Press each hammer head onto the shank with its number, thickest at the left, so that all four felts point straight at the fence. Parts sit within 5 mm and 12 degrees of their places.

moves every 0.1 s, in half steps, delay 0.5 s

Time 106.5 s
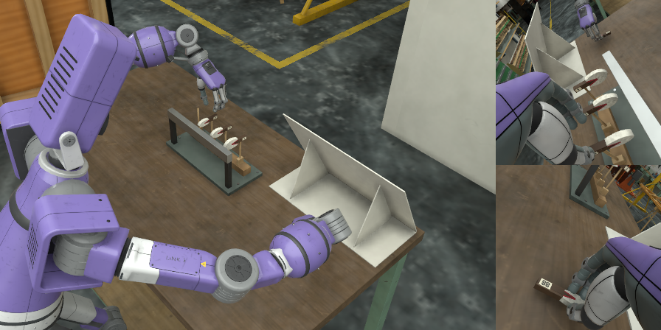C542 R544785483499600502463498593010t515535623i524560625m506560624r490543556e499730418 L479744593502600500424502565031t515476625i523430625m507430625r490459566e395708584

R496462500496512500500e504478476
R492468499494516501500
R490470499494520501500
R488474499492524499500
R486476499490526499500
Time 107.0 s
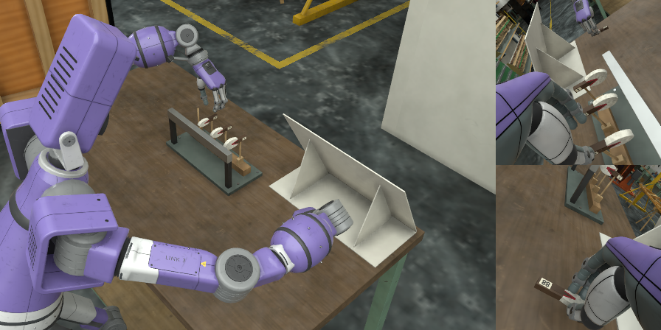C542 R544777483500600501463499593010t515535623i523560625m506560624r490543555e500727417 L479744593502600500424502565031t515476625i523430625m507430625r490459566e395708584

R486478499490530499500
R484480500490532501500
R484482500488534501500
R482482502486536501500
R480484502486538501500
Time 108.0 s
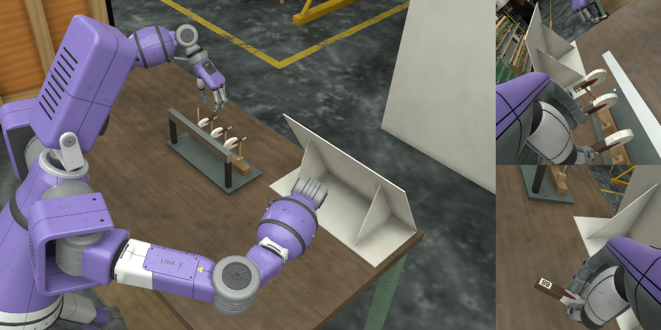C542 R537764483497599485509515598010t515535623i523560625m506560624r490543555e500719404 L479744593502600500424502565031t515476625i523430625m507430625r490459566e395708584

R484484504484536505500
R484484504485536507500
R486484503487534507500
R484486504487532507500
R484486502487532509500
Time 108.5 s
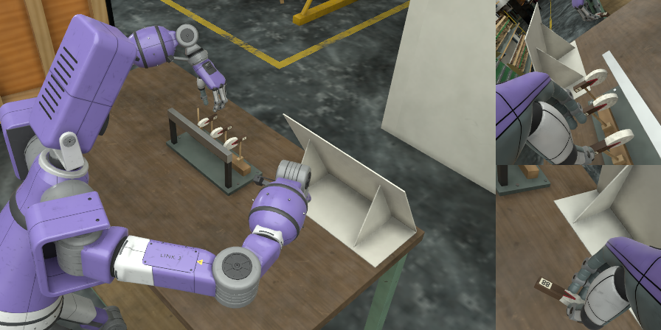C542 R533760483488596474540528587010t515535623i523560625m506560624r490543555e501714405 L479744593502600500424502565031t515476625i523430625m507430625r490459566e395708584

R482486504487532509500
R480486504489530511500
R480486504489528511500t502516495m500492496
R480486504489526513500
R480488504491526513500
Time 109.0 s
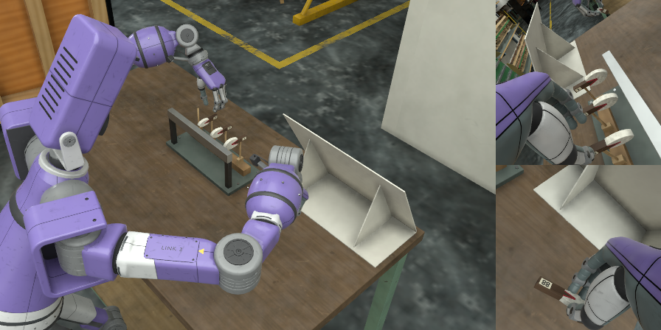C542 R528756483473591469562541567010t515535623i523560625m506560624r490543555e502710411 L479744593502600500424502565031t515476625i523430625m507430625r490459566e395708584

R480488506491526513500e500488516
R480488506493526515500
R480488506493526515500
R480490506493526515500
R482490506495524515500
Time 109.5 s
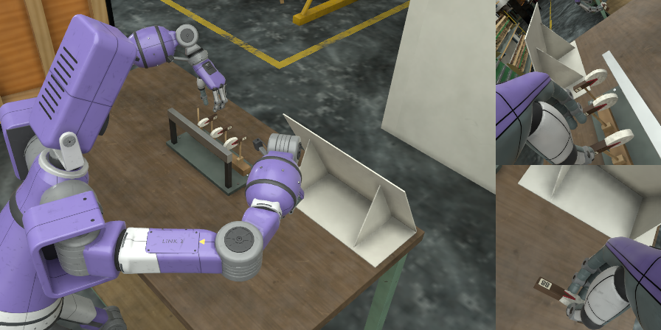C542 R522752484456584469571554545010t515535624i523559625m507560624r490543555e502708417 L479744593502600500424502565031t515476625i523430625m507430625r490459566e395708584

R481490508496524516500
R481490508498524516500
R481490510498524516500
R481490510498524518500e500496504
R481492512500524518500e500488502 Le500496500
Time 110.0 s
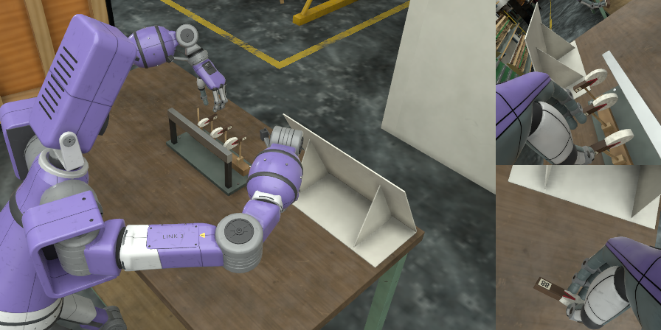C542 R517749486440576476572565524010t515534624i523559625m507560624r490543555e502706420 L479744593502600500424502565031t515476625i523430625m507430625r490459566e395708584

R483492512500524516500
R483490514502524516500
R483494514502524518500 L501498492
R483490516504524518500 L506484477500502500500
R483490516504526518500 L510470457
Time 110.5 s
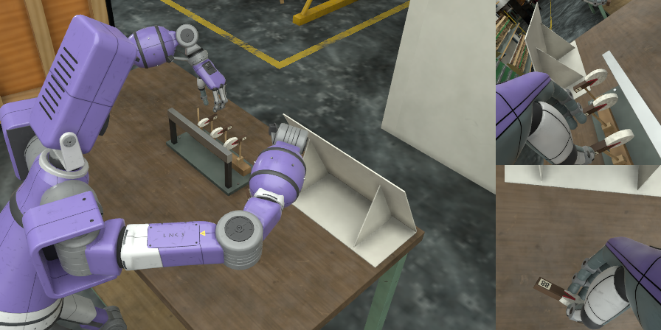C542 R511746488425565489565576508010t515534624i523559625m507559624r490543555e502706422 L479744593502600500424502565031t515476625i523430625m507430625r490459566e395708584

R481492516504526518500e501504492 L512460441500504500500
R479494516504526518500 L515456430500504502500
R480494518504526516500 L517458426500506502500
R480494520504524516500 L519464426
R478494522506524518500 L517470428498504500500e516482496
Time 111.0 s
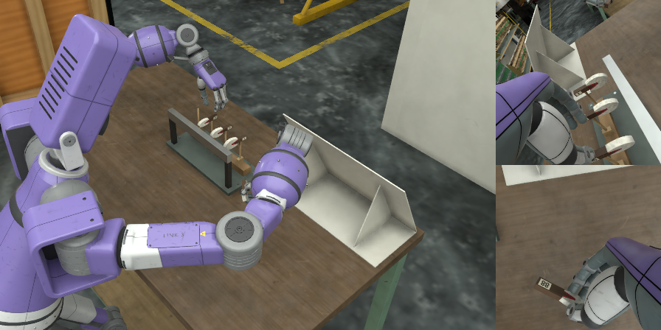C542 R507743493416554507554584496010t515534624i523559625m507559624r490543555e502706422 L479742590502600500424502565031t515476625i523430625m507430625r490459566e395707584

R476494522506526518500 L517476426498504500500
R476494520506528518500 L517482424500506500500
R476492522506528518500 L519486420500506500500
R476494524505526516500 L517490422
R476494526505526516500 L515494422500504500500
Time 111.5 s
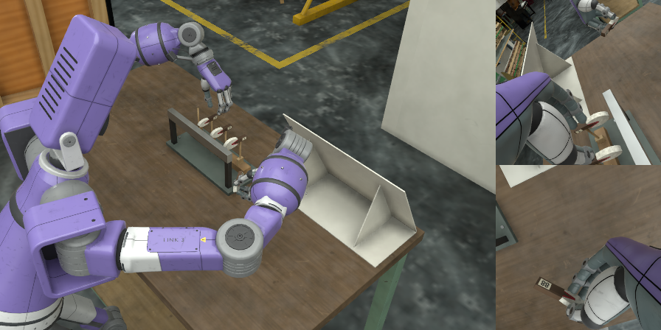C542 R501741498413541528539591488010t515534624i523559625m507559624r490543555e502709419 L484732572501600500426501568031t515476625i523430625m507430625r490459566e397704583

R474494527506526518500 L514494418500504500500e527488489
R472494525506526518500e495522484 L514494418500504500500
R472494527506526518500 L516494416498504500500
R474502527505524516500 L513502422498504502500e535494487
R478492524505522514500 L512494433500504500500
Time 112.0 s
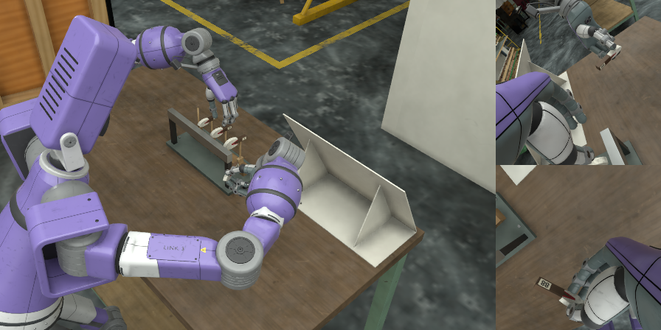C542 R495739505417526550522597486010t515534624i523559625m507559624r490543555e502713415 L488728552501600500429500571031t515476625i523430625m507430625r490459566e402701582

R482498518503518510500 L507498445
R489498513503512508500 L506498459500502500500
R495500509502506504500 L504500478
R496500504
L500500498
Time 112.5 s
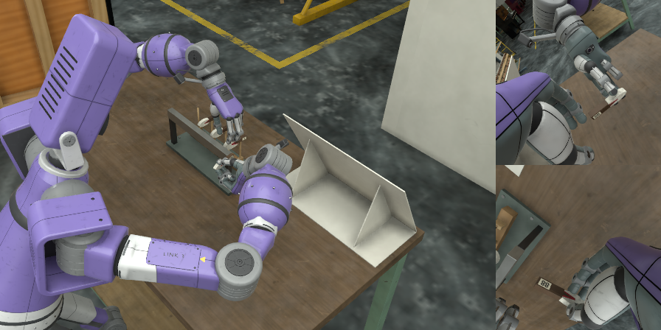C542 R489737513428512568505599488010t515534624i523559625m507559624r490543555e501718412 L492727532500600500432500573031t515476625i523430625m507430625r490459566e411699579

hold
hold
L500508500498500498500
L498516498496498498500
L494526497494496497500
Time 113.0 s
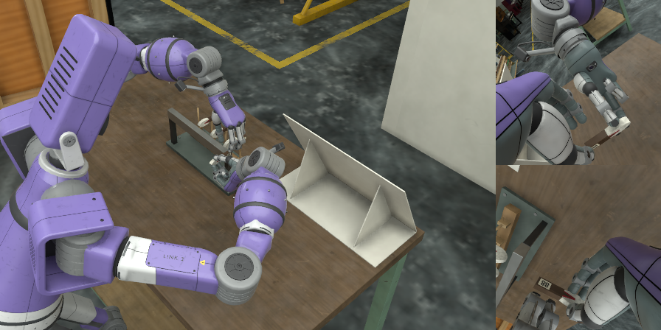C542 R487737515433507574499599489010t515534624i523559625m507559624r490543555e501720410 L493727525500600501433500574031t515476625i523430625m507430625r490459566e415698577

L494528497493496495500
L494528497493496495500
L494524497496496496500
L496518496496496498500
L498512498498498498500
L500506500
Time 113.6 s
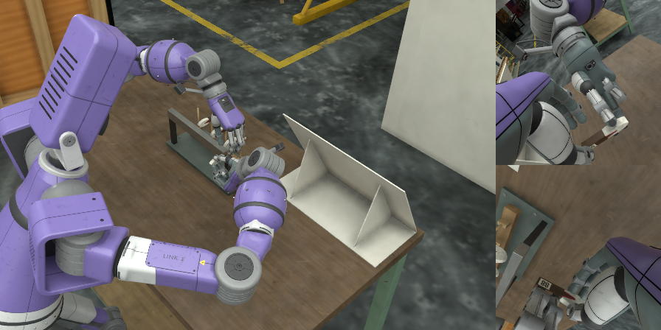C542 R487737515433508574499599489010t515534624i523559625m507559624r490543555e501719410 L492730524501600498432502573031t515476625i523430625m507430625r490459566e414700577

hold
hold
hold
Lt500494500i500505500m500505500
hold
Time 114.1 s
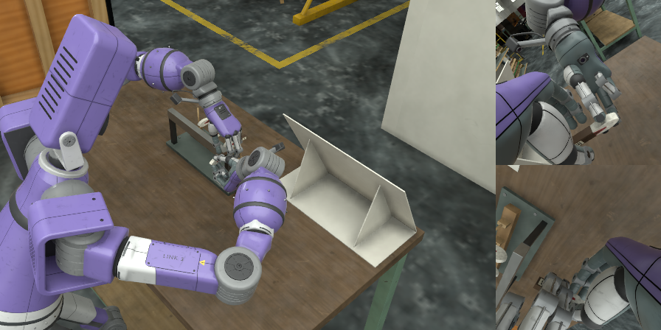C542 R487737515433508574499599489010t515534624i523559625m507559624r490543555e501719410 L491735523505600494430507571031t515476625i523430625m507430625r490459566e410704579

Lt500494500i500505500m500505500
Lt500495500i500506500m500505500
Lt500495500i500505500m500505500
Lt500495500i500506500m500505500
Lt500495500i500506500m500505500
Lt500495500i500506500m500505500
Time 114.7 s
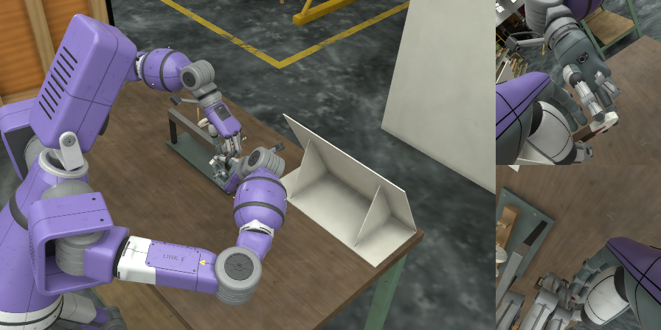C542 R487737515433508574499599489010t515534624i523559625m507559624r490543555e501719410 L491735523505600494430507571022t515471625i523434626m507434625r490459566e410704579

Lt500499500i500506500m500505500
Lt500497499i500503499m500501499
Rt501510497i500494498m499495498 Lt501489497i499505498m499503498r500500499
Lt501481493i498508496m499506496r500500497
Lt502477491i498511496m499509496
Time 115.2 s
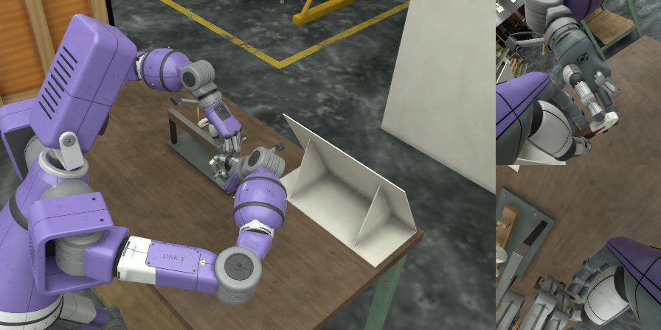C542 R487737515433508574499599489010t515534624i523559625m507559624r490543555e501719410 L491735523505600494430507571009t515465625i524442626m507441626r490459566e410704579

Lr500500497
Li498512496m500510496r500500497
Lt502480492i497512495
Lr500500497
hold
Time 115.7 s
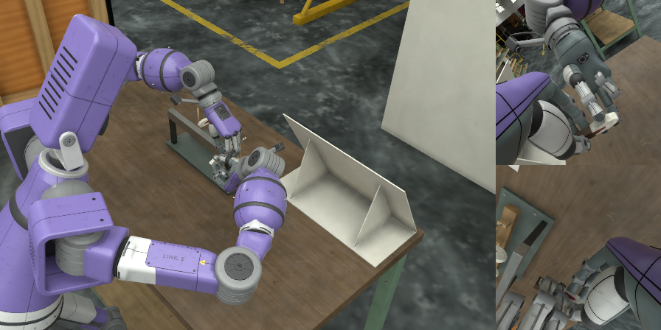C542 R487737515433508574499599489011t515534624i524559625m506560624r490543555e501719411 L491735523505600494430507571006t515464625i524443626m506443625r490459564e410704579

Lr500499497
Rt501505498i499497499m500498499
Rt500501500i500499500m500499500
Rt500499500i500501500m500501500 Lt503479492r500499498
Rt500499500i500502500m500502500
Rt500498500i500503500m500503500
Rt500497500i500503500m500503500
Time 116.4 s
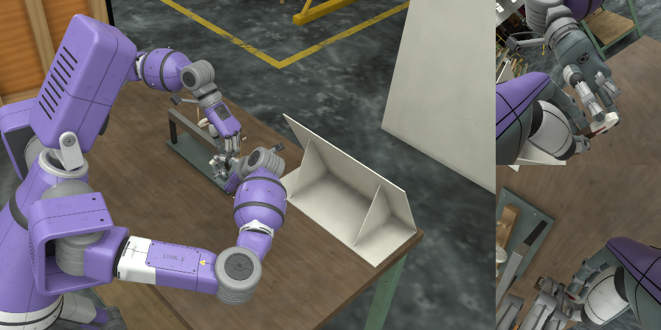C542 R487737515433508574499599489011t515534624i524559625m506560624r490543555e501720410 L491735523505600494430508571005t515464624i524444626m507443625r490459559e410704579

Rt500493500i500507500m500507500r500499504
Ri500507500m500506500r500499505
Rt501495500m500505501r500499505
Rr500499506
Rr500499505
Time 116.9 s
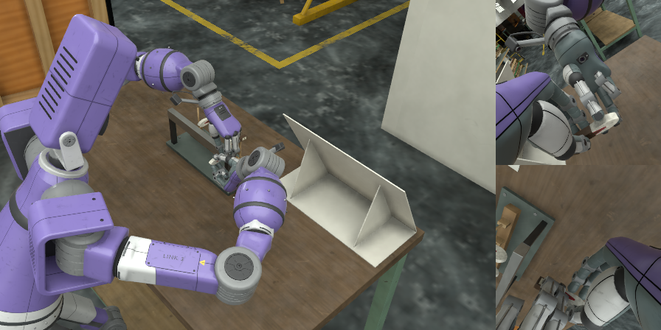C542 R487737515433508574499599489016t514531624i524562625m506562624r490543555e501719410 L491735523505600494430507571005t515464625i524444626m507443625r490457556e410704579

Ri499500500m500501500r500499504
R505500493r500499502
R516500480
R524500462r500500501
R529502447
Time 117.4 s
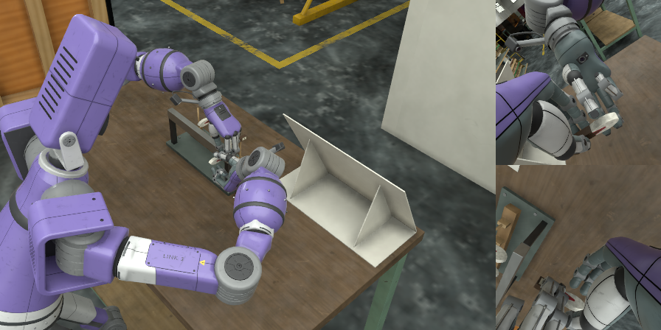C542 R487737515433508574499599489030t515524624i524570625m506569625r490541563e501719410 L491735523505600494430507571005t515464625i524444626m507443625r490457556e410704579

R522502436 L495500513e488494505
R513500430e486492439 L485500536
R500498434 L474498565
R492496440500500500500 L464498590
R486506453 L459506602500502502500
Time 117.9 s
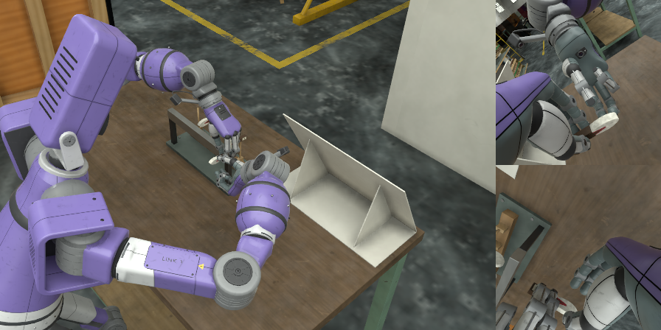C542 R490737510433508574499599489031t515524624i523570625m506570625r490540566e500720407 L491735523505600494430508571005t515464625i524444626m507443625r490457556e410704579

R489500465 L462502604
R492500479 L465502598
L467502596502500504500
R498500498 L470504591
L474504587e476496502
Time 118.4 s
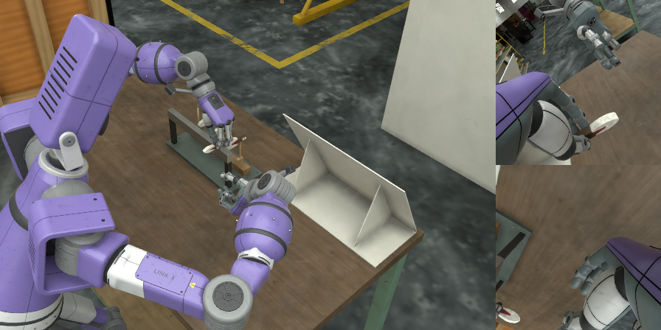C542 R491737494433508574499599489031t515524624i523569625m506570625r490540566e497719393 L485736538505600494430508571005t515464625i524444626m507443625r490457556e402704582

L476504585
L475504579502502502500
L477508577
L481506572
L483506570502500502500
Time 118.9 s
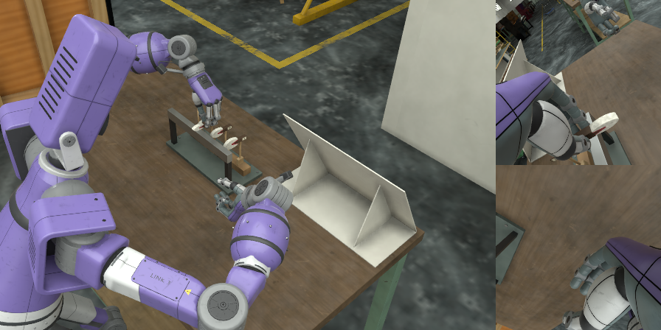C542 R490737490433508574499599489031t515524624i523569625m506570625r490540566e495718388 L477736562504600495430506572005t515464625i524444626m507443625r490457556e390706584

L484508568
L486508564504502502500
L490508559t504479492m498510495r500499500
L491508555504502504500e522492498
L493512555
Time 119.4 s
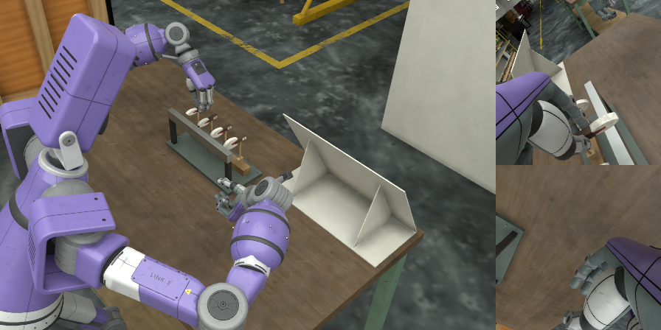C542 R490737490433508574499599489031t515524624i523569625m506570625r490540566e494718388 L471737582503600495431505572005t515464625i524444626m507443625r490457556e387707584

L497522549502502504500
L500540538
L500548526502502502500
L500540518504500502500
L499524510
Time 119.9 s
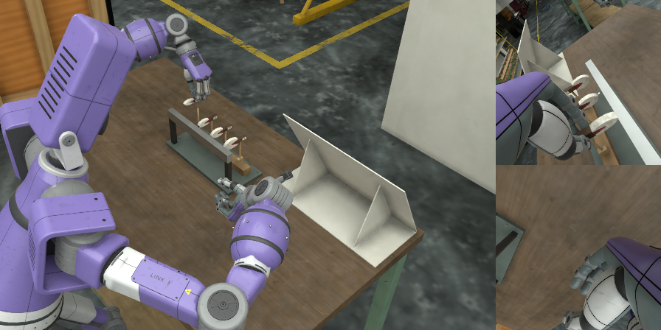C542 R490737490433508574499599489031t515524624i523569625m506570625r490540566e495718388 L467740598501600497432502573005t516464625i524444626m506443625r490457556e390706584

hold
hold
hold
L500502500
L500506502500500498500
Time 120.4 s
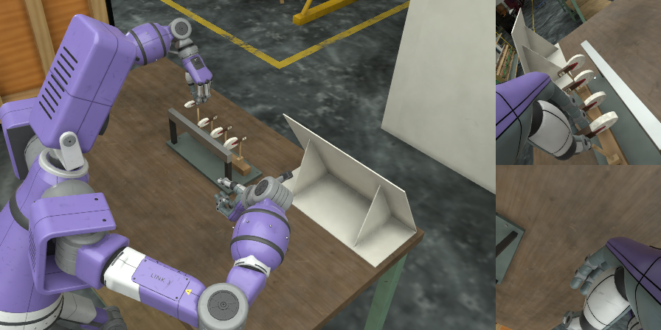C542 R490737490433508574499599489031t515524624i523569625m506570625r490540566e495718388 L467749605499600499433500574005t516464625i524444626m506444625r490457556e396708583

L500512502502502498500
L500514502502500498500
L502512500502500496500
L502510500
L500508500
Lt502479492
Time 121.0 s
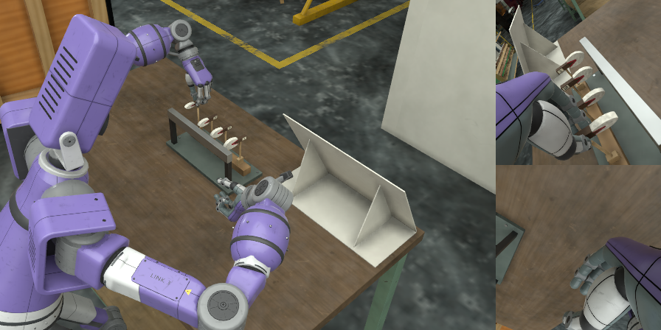C542 R490737490433508574499599489031t515524624i523569625m506570625r490540566e495718388 L467750606499600499433500574005t516464625i524444626m506444625r490457556e396709583

L500502500502500498500
hold
L500500500500500500500
hold
hold
